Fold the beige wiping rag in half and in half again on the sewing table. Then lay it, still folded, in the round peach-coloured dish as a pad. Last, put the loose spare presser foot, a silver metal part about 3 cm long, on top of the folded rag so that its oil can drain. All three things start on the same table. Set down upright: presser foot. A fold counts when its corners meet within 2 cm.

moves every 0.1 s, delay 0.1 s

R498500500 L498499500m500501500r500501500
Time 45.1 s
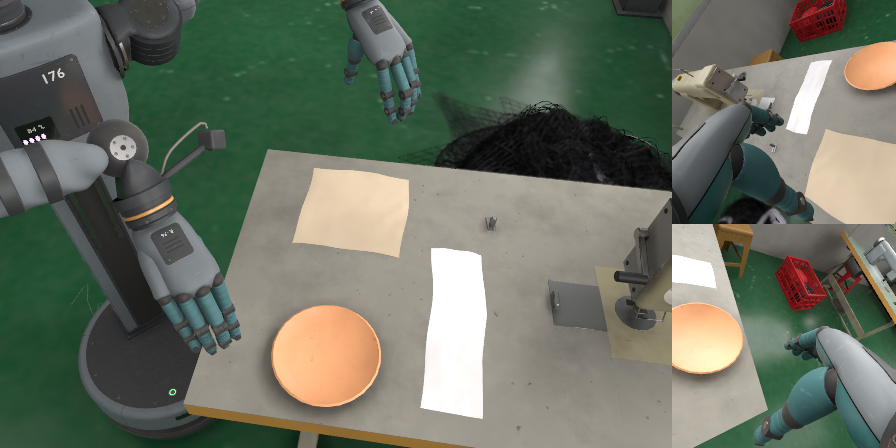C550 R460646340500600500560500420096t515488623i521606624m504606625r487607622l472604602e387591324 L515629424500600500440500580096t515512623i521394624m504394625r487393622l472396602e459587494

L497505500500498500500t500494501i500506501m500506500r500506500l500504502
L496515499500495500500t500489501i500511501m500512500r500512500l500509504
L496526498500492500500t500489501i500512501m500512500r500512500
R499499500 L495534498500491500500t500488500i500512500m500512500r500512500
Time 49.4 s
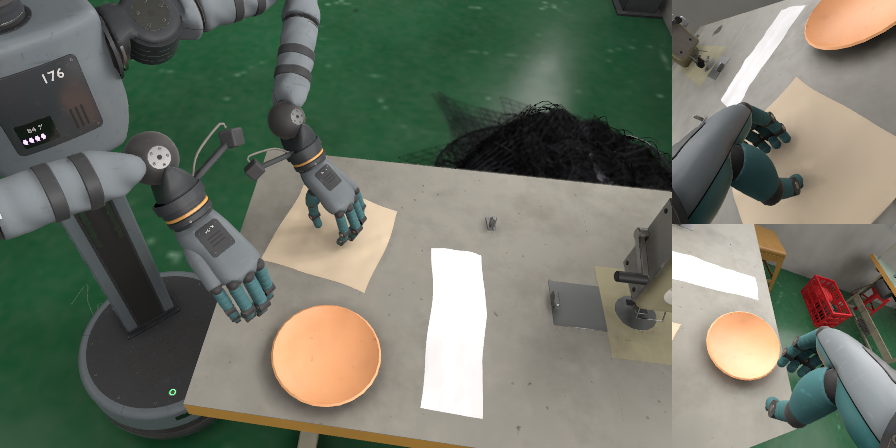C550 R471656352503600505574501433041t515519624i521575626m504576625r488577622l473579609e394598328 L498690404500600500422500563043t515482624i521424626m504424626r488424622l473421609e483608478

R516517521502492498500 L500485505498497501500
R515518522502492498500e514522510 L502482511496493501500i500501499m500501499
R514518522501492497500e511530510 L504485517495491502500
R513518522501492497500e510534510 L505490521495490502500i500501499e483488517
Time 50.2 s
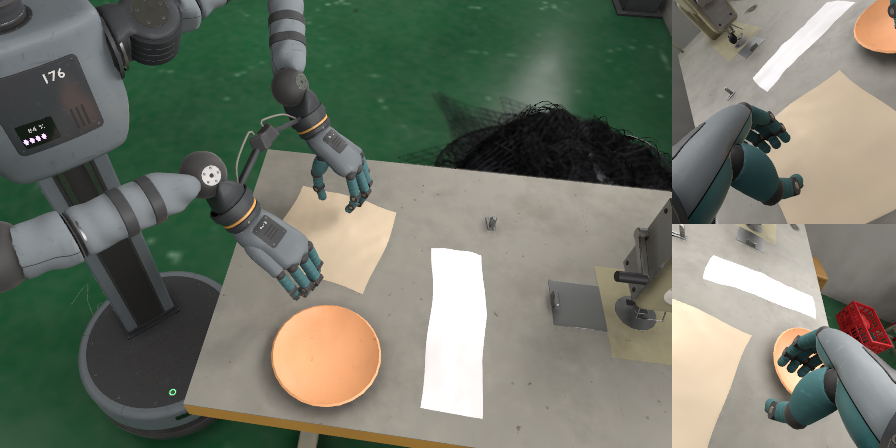C550 R485673372506599511588500452043t515518624i521576625m504576625r488577622l473579609e405619337 L502682418497599489410502544043t515482624i521424625m504424625r488424622l473421609e472599489

R509521522502493498500e506522516 L505505519496491502500
R508520521502493498500e506517516 L503507514496491501500
R506517516501492498500 L502505508
R503511511501493498500e500512507 L500502503499498500500
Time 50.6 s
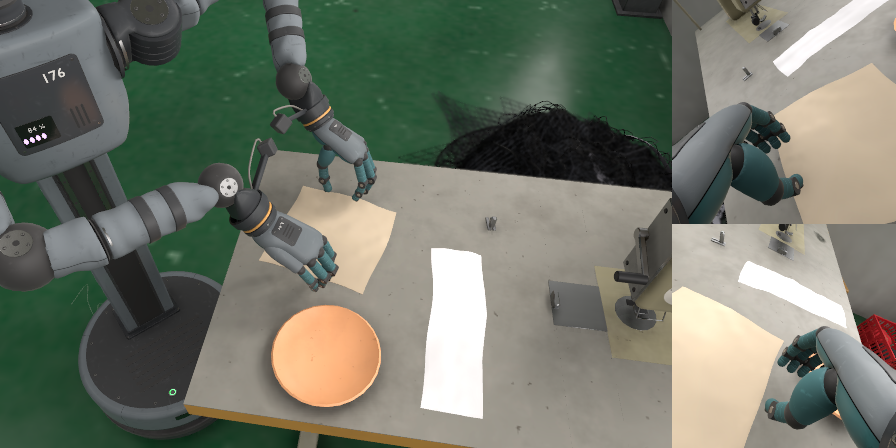C550 R490683381507599515593499463043t515518624i521576625m504576625r488577622l473579609e407628344 L504684425497598482405503532043t515482624i521424625m504424625r488424622l473421609e466597493

R500505505501496498500 L498500500
hold
hold
hold
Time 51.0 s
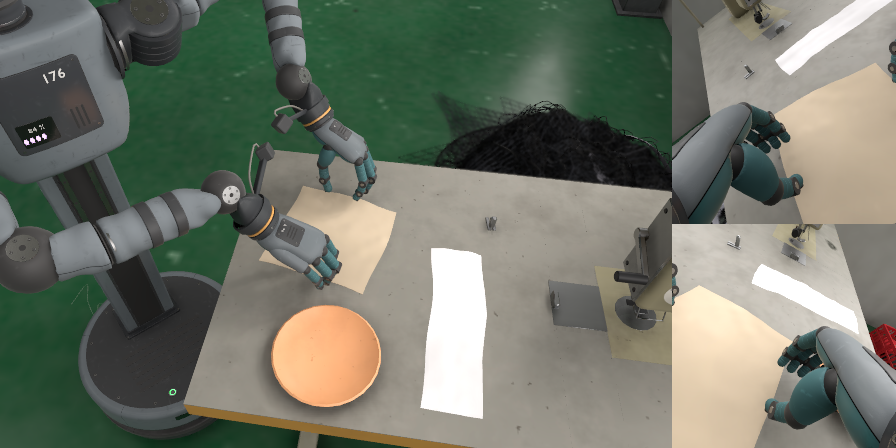C550 R491685383508598516595497468043t515518624i521576625m504576625r488577622l473579609e407631345 L505685425497598482405503531043t515482624i521424625m504424625r488424622l473421609e466598493

hold
hold
R498499500
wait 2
R500506507500502500500 L502507497500503500500
R502513512500505500500 L505514495500505500500
R502514510 L504513496500504500500
R500510504e501511510 L500509498
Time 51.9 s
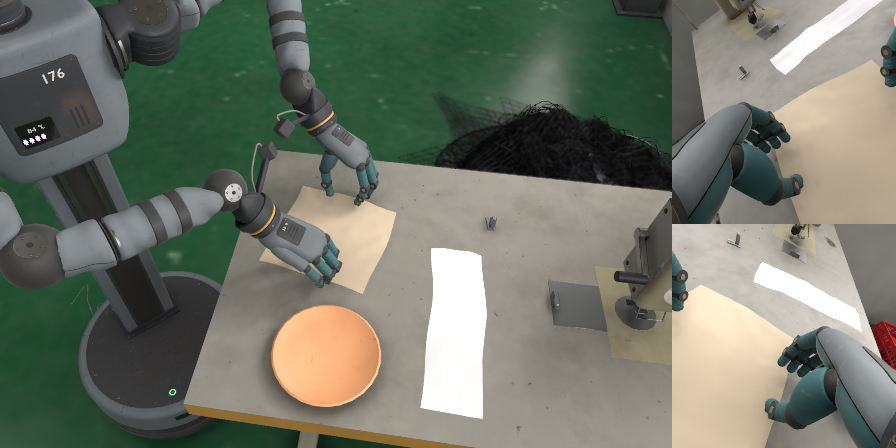C550 R491688386509598516593498464043t515518624i521576625m504576625r488577622l473579609e408633348 L506688424496598482406502535043t515482624i521424625m504424625r488424622l473421609e469599491

R499506501e498511507 L498505499
R498504500e499508505 L497504500
Re500505504 Lm500500501
hold
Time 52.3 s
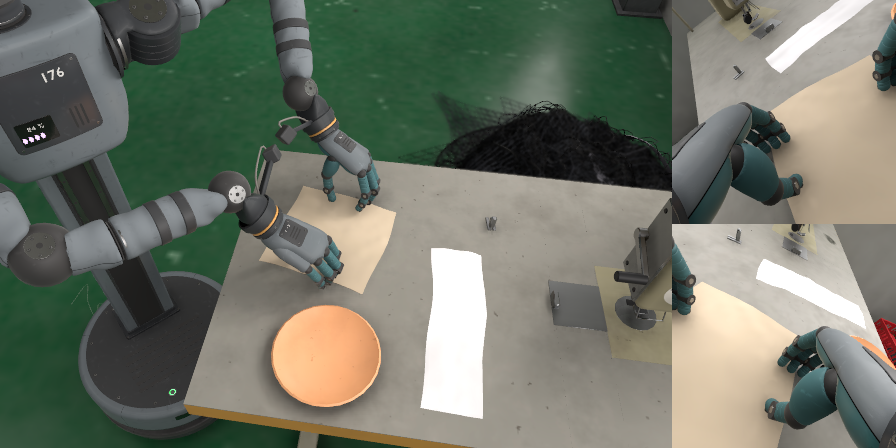C550 R492690387510598516593497464043t515518624i521576625m504575625r488577622l473579609e408636351 L506690423496598482407503536042t515482624i521424625m504425624r488424622l473421609e470601490

Rm500501501 Lt500501501
Rt500503500i500497500m500498501r500497500l500497500 Lt500498501i500502500m500501501r500503500l500503500
Rt500505500i500495500m500496501r500495500l500495500 Lt500496500i500505500m500504501r500505500l500505500
Ri500495500r500495500l500495500 Lt500495500r500505500l500505500
Rt500504500i500495500m500496500r500495500l500495500 Li500505500m500504500r500505500l500505500
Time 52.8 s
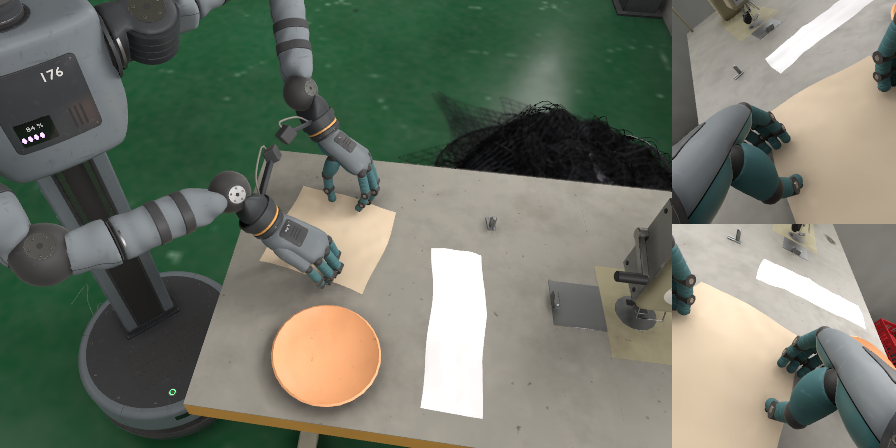C550 R492690387510598516593497464040t515519624i521573625m504574625r488574622l473576609e408637351 L506690423496598482407503536040t515481625i521426625m504426625r488426622l473424609e471601490

Rt500504500i500495500m500496500r500495500l500495500 Lt500496500i500505500m500504500r500505500l500505500
Rt500504500i500495500m500496500r500495500l500495500 Lt500496500m500504500r500505500l500505500
Rt500504500i500495500m500496501r500495500l500495500 Lt500496500i500505500m500504501r500505500l500505500
R498504500t500505500i500495500m500496501r500495500l500495500 Lt500496500i500505500m500503501r500505500l500505500
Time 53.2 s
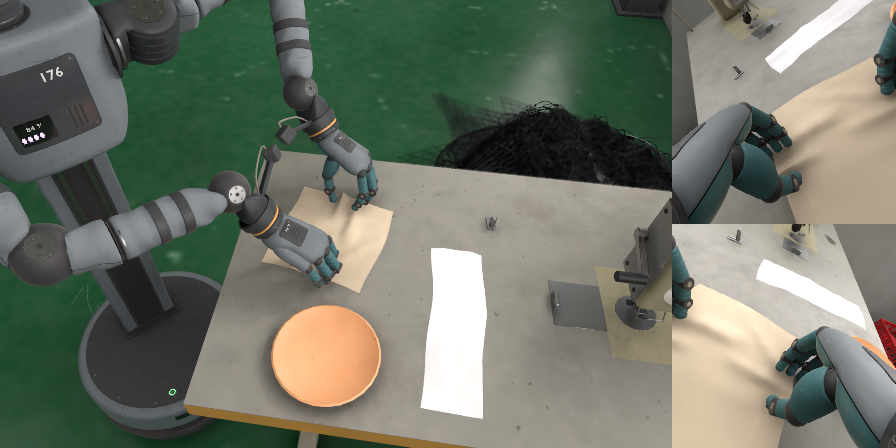C550 R492690387509598516593497464031t515522624i521567625m504569625r488568622l472570609e408637351 L506690423496598482407503536031t515478624i521432625m504431624r488432622l472430609e471601490

Rt500505500i500495500m500496501r500495500l500495500 Lt500495500m500503501r500505500l500505500
Rt500505500i500495500m500496501r500495500l500495500 Lt500495500i500505500m500504501r500505500l500505500
Rt500505500i500494500m500496501r500495500l500495500 L498504501t499495500i500505500m500504501r500505500l500505500
Rt499505500i500494500m500496501r500495500l500495500 Lt499495500i500505500m500504501r500505500l500505500
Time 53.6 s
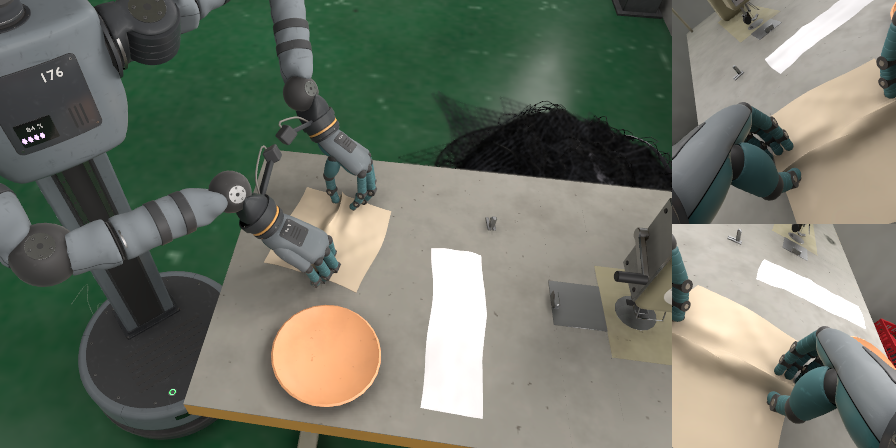C550 R492690387510598516593497464021t516527625i521561626m504564625r488562622l472564609e408637351 L506690423496598482407503537022t516474624i521437625m504435625r488438622l472436609e471601490

Rt499505500i500494500m500496501r500495500l500495500 Lt499495500i500505500m500504501r500505500l500505500
Rt500505500i500494500m500496501r500495500l500495500 Lt499495500i500505500m500504501r500505500l500505500
Rt500506500i500494500m499496501r500495500l500495500 Lt499495500i500505500m500504501r500505500l500505500
Rt500506500i500494499m499496501r500495500l500495500 Lt500495500i500505500m500504501r500505500l500505500
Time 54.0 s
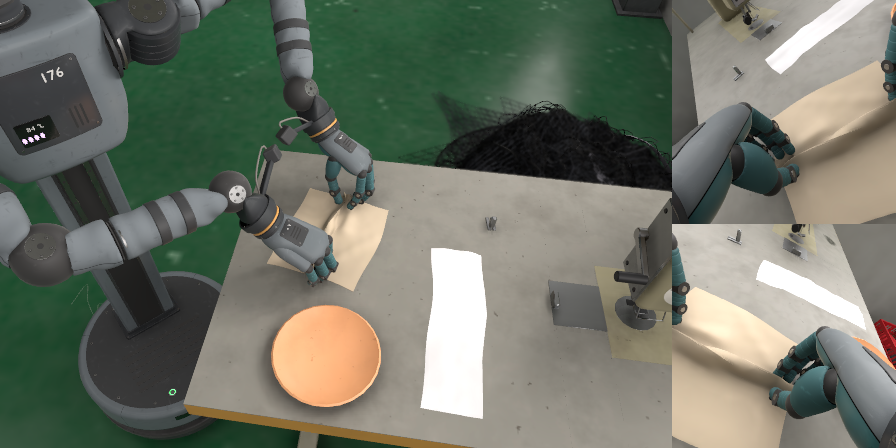C550 R492690387510598516593496464009t515533625i521554626m505558625r488557622l472558609e408637351 L506690423496598482407503537011t515468624i521444626m504442625r488444622l472442609e471601490

Rt500506500i500494499m500496501r500495500l501495500 Lt500495500i500506500m500503501r500505500l500505500
Rt500506500m500496501r500495500l501495500 Lt500494500i500506499m500503501r500505500l501505500
Rt500508499m500496500r500495500 Lt500493500i500506499m500504501r500505500l501504500
Rt500504499i500497499m500496500 Lt500496499i500503499m499500500
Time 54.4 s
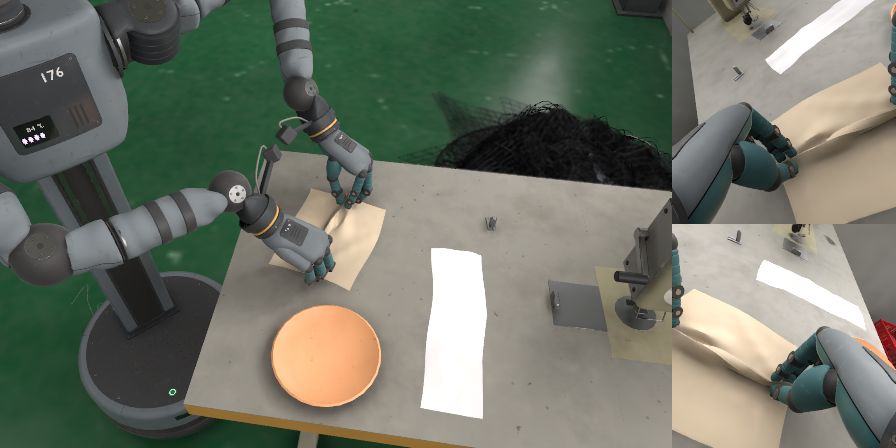C550 R492690387510598516593497464000t515536626i521551626m504552625r488551622l472551609e408637351 L506690423496598482407503537003t515465625i521448626m504446625r488450622l472449609e471601490

Rt500509497i499495498m500499499l500499500 Lt500490497i499506498m500502499
Rt501514496i499492497m500499499 Lt501484495i499508497m500503499
Rt501518495i499491497m500498499 Lt501482495i499509497m500504499
Rt501518494
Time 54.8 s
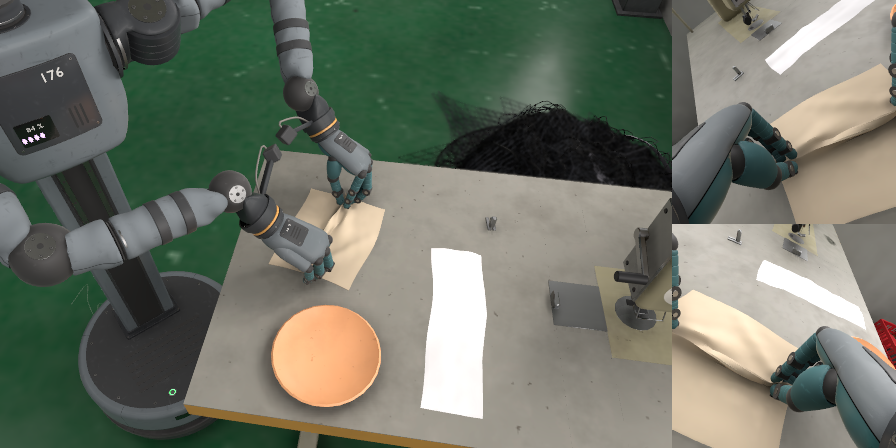C550 R492690387510598516593497464000t515536626i521550625m504551625r488547622l473549609e408637351 L506690423496598482407503537001t515465625i521450626m504447625r488453622l473451609e471601490

Lt502484495
Li499509496
hold
Lt502483494m500503499
hold
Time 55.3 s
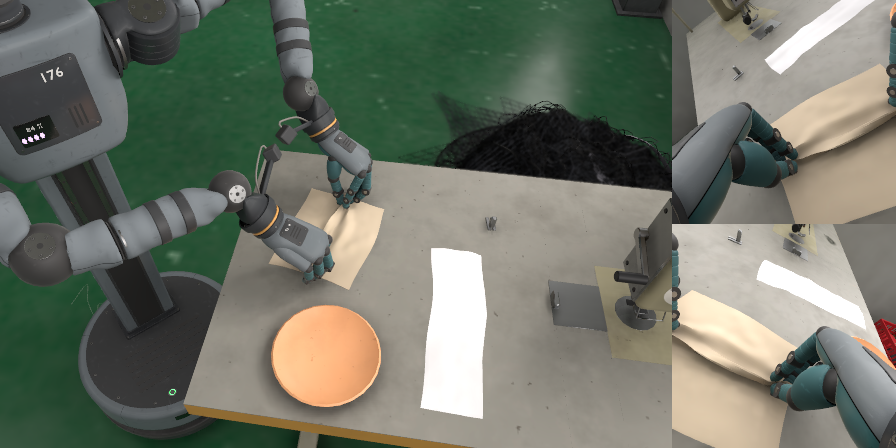C550 R492690387510598516593497464000t515537625i522551626m504552625r488547622l473549609e408637351 L506690423496598482407503537000t514464626i522451625m504449625r488453622l473451609e471601490

hold
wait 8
R498498499 L499497502
R500490498500501500500 L500489501
R505479496499502497500 L506479496499500496500i498508497
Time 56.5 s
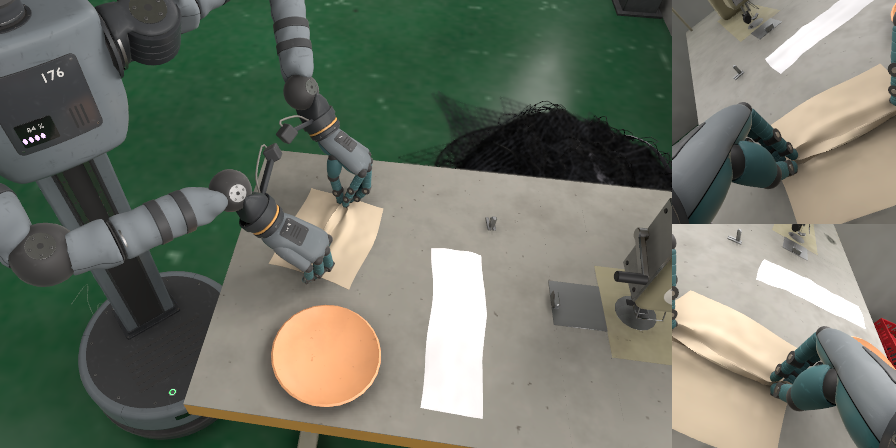C550 R492689387509598516593497463000t515538625i522551626m504552625r488547622l473549609e408636351 L506689423495598482407502536000t514464625i522451625m504449625r488453622l473451609e470600490

R509470493498502494500 L511471493497500493500
R515465490497503492500 L518466490497500492500
R521463488497503492500 L523464488497500492500t502483495
R523465487496503492500e511475503 L525465487496499492500
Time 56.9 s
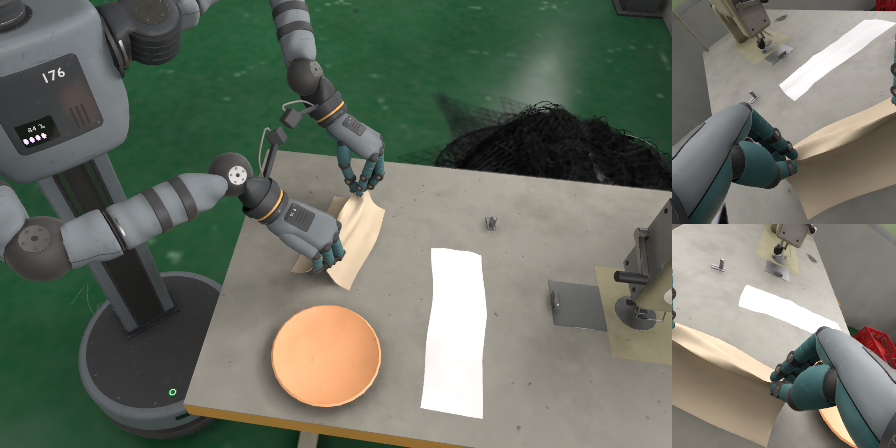C550 R498676383519597512591488460000t515538625i522551626m504552625r488547622l473549609e409631349 L513676419505598479408512536000t514464625i522451625m503448625r488453622l473451609e467597492

R521470488496503492500 L523469488496499492500
R512482494498501495500 L513481493498499495500m501504499
R503494498
R499499500500500499500 L499499500500500499500
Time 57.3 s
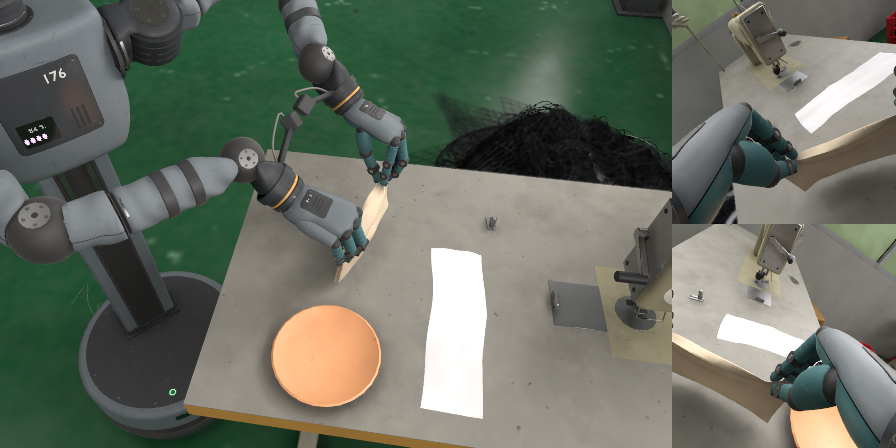C550 R507665379527596508588478458000t515538625i522551626m504552625r488547622l473549609e413623350 L522665415513596475409522534000t514463626i522450625m504448625r488453622l473451609e468596492

hold
hold
hold
hold
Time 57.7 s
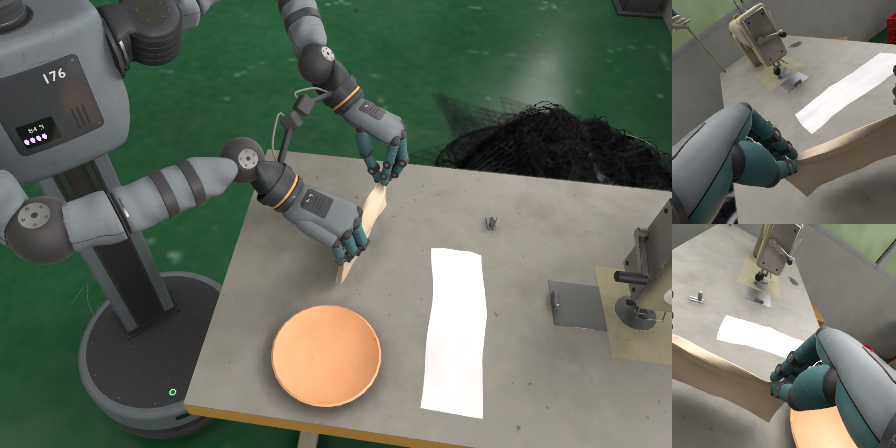C550 R507665379528596508588478458000t515538625i522551626m504552625r488547622l473549609e413623350 L522665415514596475409522534000t514464626i522450625m504449626r488453622l473451609e468596492

hold
hold
hold
hold
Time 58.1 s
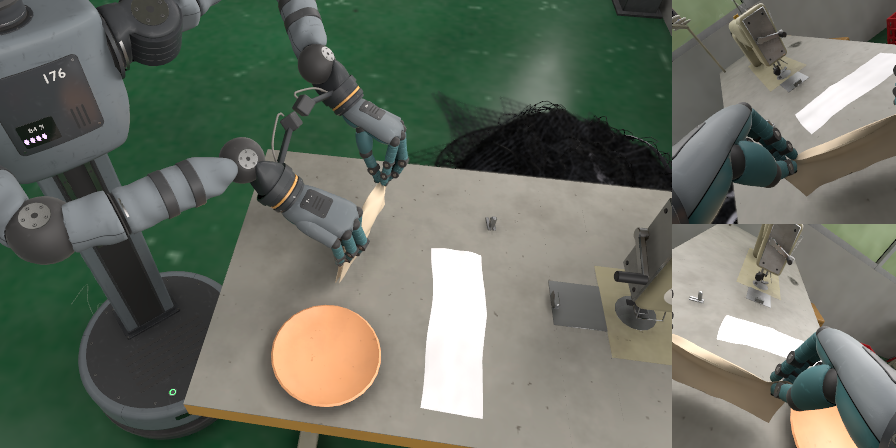C550 R507665379528596508588478458000t515538625i522551626m504552625r488547622l473549609e413623350 L522665415514596475409522534000t514464626i522450625m504449626r488453622l473451609e468596492

hold
hold
R498499500
hold
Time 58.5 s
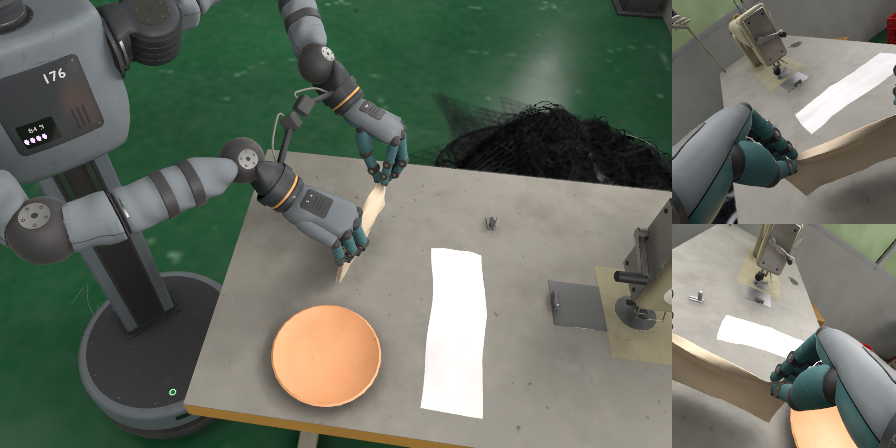C550 R507666379528596508588478458000t515538625i522551626m504552625r488547622l473549609e413623350 L522665415514596475409522534000t514464626i522450625m504449626r488453622l473451609e468596492

hold
R496505501 L496505501
R493511502 L493511503
R487515505500500501500 L487515505500500501500
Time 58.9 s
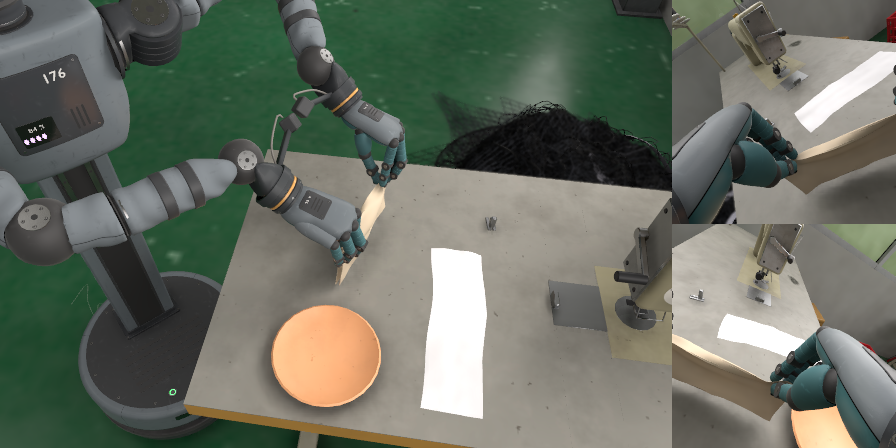C550 R506667379527596508588478458000t515538625i522551626m504552625r488547622l473549609e413624350 L521667415514596475409522534000t514464626i522450625m504449626r488453622l473451609e468597492

R480517508501500501500 L481517508501501502500
R475519510501499502500 L476518510
R473519511501499502500 L473519511501500502500
R471520512501500502500 L471520512501500502500
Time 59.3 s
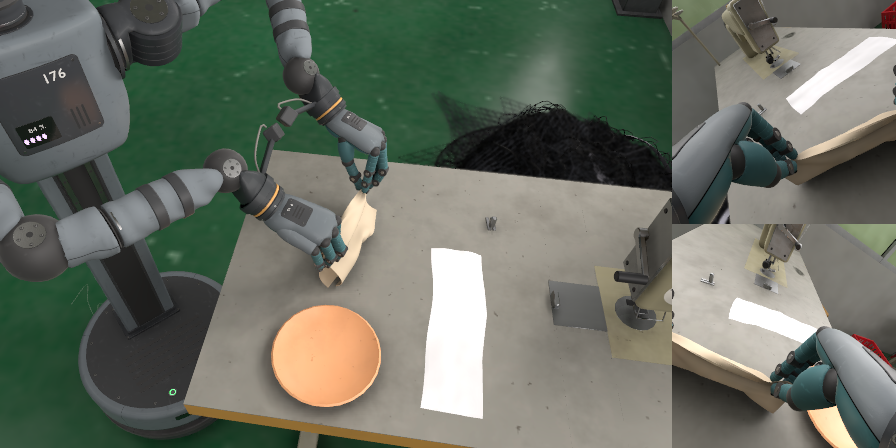C550 R497675383525596509589480459000t515538625i522551626m504552625r488547622l473549609e410628347 L513675419512596476409520535000t514464626i522450625m504449626r488453622l473451609e466598493

R470520512501500502500e489521498 L470520513501501502500
R470518512501499503500e486526500 L470518513501501502500
R471516512e487522500 L471517513501500502500
R473514511501500502500e489517500 L473514511501500502500
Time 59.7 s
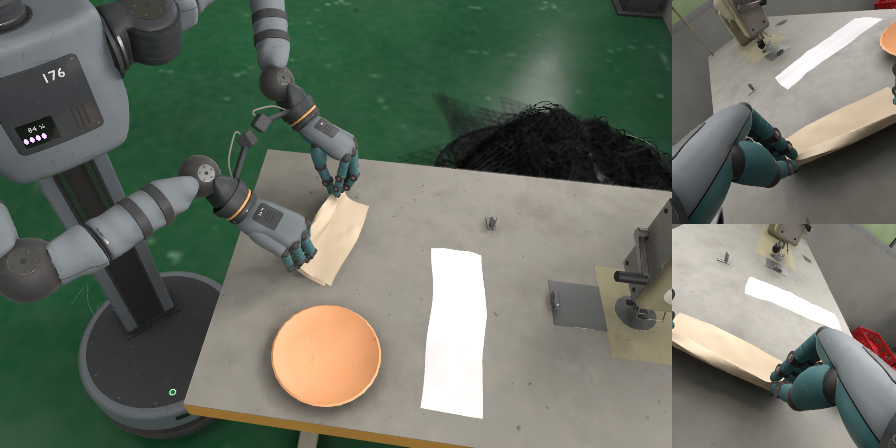C550 R484683388522597510590484459000t515538625i522551626m504552625r488547622l473549609e404637345 L500684424509597477408517536000t514464626i522450625m504449626r488453622l473451609e462600496

R478511509501500502500t501516495e492512500 L478510509501501502500
R487505505t501510496i498497498m500501499r499505500l499505501e497505501 L487506506t502490496i499503499m500499499r499495501l499495501
R495502502t500497499i499509501m500510500r500510500l498513501 L495502502500500501500t501502498i499491500m500490499r500490500l498486501
R498500500500500501500t500489499i499515501m500515500r499519500l499521501 Lt501510499i499485500m500485500r499481500l499478501
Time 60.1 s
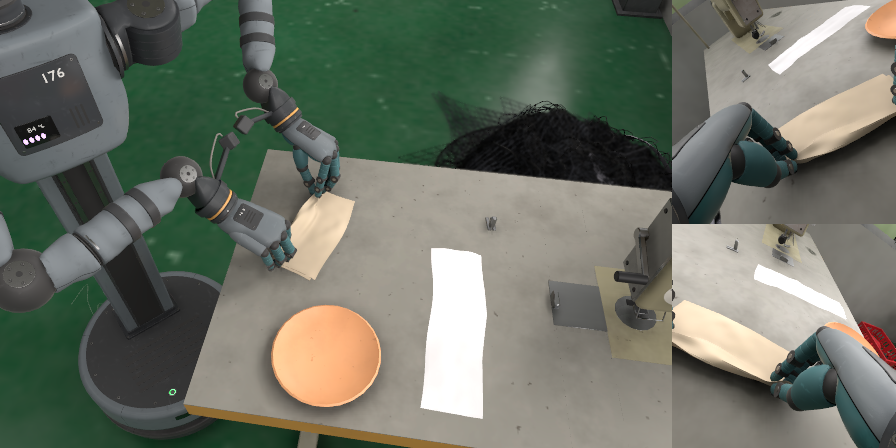C550 R477687392521597511590486459000t515538625i522552626m504553625r487549622l472552610e400642345 L492687428506597478408514537000t514463625i522450626m504447625r487451622l472449610e458601498

Rt500486500i499517500m501514500r500514500l501513499 Lt501512500i499483500m500486500r500486500l500485499
Rt500489500i500511499r501509500l501507499 Li500487499r501492499
Rm500503500r501505500l501504499 Li500494500r501494500l501497499
Rt500499500i500501499 Lt500501500
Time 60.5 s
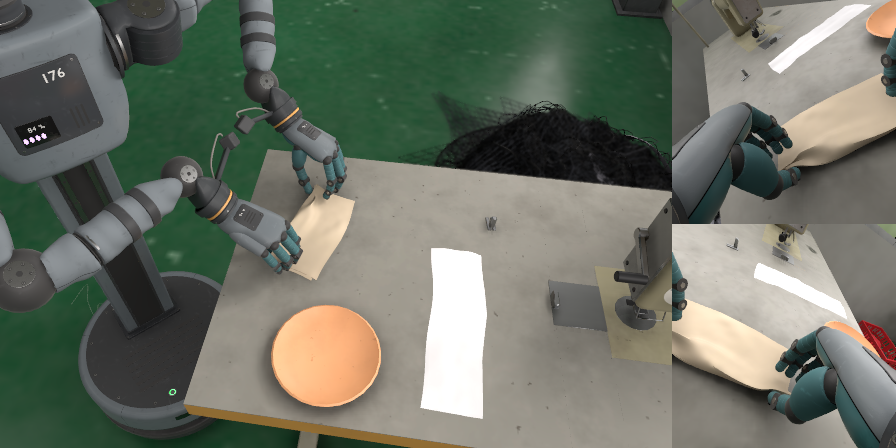C550 R477687391520597511590487459027t515526624i521568626m504568625r488565622l472567610e400642345 L492688428506597478408514536026t515474625i521433625m504432625r488435621l472431609e458601498

hold
R498500501 L498499500r500499500
R497500501 L497499501
R495498502 L495498502
